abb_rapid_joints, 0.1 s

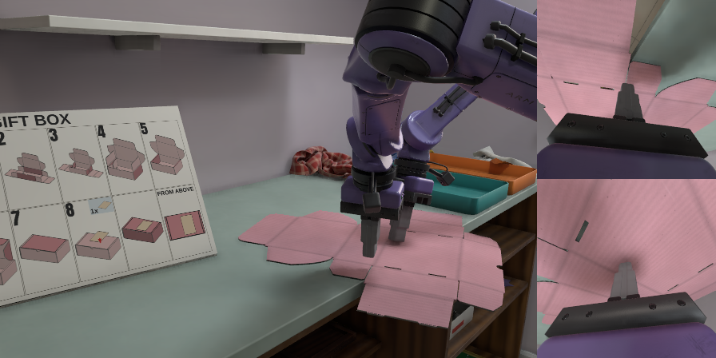R joints 122 10 36 94 -25 -43 -16, 505 -37 818, 0 24 -97, -94 34 8, 0. L joints 121 41 47 113 -57 -60 5, 469 133 847, 7 -18 -98, 94 33 1, 0. Torso joints 681. Base. Camera 51 878 1166, 64 -73 -23, -75 -67 2
T_ROB_R: MoveAbsJ [122.3,9.9,35.6,94.2,-24.6,-43.5,-16.3], vmax, fine, tool0;
T_ROB_R: g_MoveTo 0.0;
T_ROB_L: MoveAbsJ [120.8,40.6,47.4,113.2,-57.3,-59.8,4.6], vmax, fine, tool0;
T_ROB_L: g_MoveTo 0.0;
Set_torso [681.1];
Set_base [0.0,0.0,0.0];

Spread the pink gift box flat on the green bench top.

T_ROB_R: MoveAbsJ [121.6,9.7,35.5,93.8,-24.6,-43.3,-16.5], vmax, fine, tool0;
T_ROB_L: MoveAbsJ [116.4,33.9,49.4,106.1,-56.3,-57.9,3.8], vmax, fine, tool0;
